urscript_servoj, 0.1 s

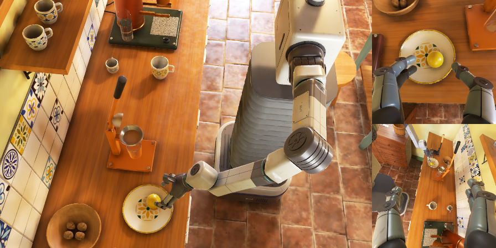R joints 102 49 -44 113 125 -84 66, 400 -86 1571, 14 76 -64, 93 12 34, 126, tips 0 -75 146, 12 74 147, -12 74 147. L joints -11 107 -41 105 -1 -7 -173, 474 596 1001, 61 6 -79, -5 -99 -12, 70, tips 0 44 146, 12 -43 147, -12 -43 147. Torso joints 405. Camera 356 1088 2353, 4 -51 -86, -99 -10 2
servoj([1.7817, 0.8608, -0.7606, 1.9659, 2.1861, -1.4664, 1.1459]) # right
rq_move(0) # right
set_thumb([0.000, -0.075, 0.146]) # right
set_index([0.012, 0.074, 0.147]) # right
set_middle([-0.012, 0.074, 0.147]) # right
servoj([-0.1834, 1.8596, -0.7092, 1.8282, -0.0112, -0.1268, -3.0268]) # left
rq_move(113) # left
set_thumb([0.000, 0.044, 0.146]) # left
set_index([0.012, -0.043, 0.147]) # left
set_middle([-0.012, -0.043, 0.147]) # left
set_torso([0.405])

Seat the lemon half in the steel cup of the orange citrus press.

servoj([1.7814, 0.8602, -0.7612, 1.9647, 2.1857, -1.4665, 1.1450]) # right
servoj([-0.2339, 1.8445, -0.6612, 1.8112, -0.0095, -0.1299, -3.0311]) # left
rq_move(116) # left
set_thumb([0.000, 0.043, 0.146]) # left
set_index([0.012, -0.042, 0.147]) # left
set_middle([-0.012, -0.042, 0.147]) # left
